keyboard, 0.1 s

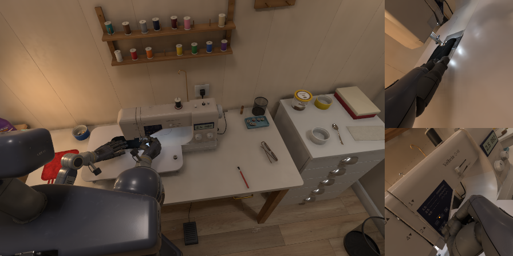R -254 837 641, -46 24 85, 88 0 48, 0, tips 21 44 80, 17 47 124, 6 43 74, -10 40 66, -22 38 60. L -448 952 584, 5 99 16, -58 16 -80, 30, tips 56 -104 74, 27 -144 97, 5 -153 102, -18 -145 98, -40 -123 85. Base. Camera 1749, -3 77 64, 100 4 0

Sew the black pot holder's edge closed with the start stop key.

L> x2
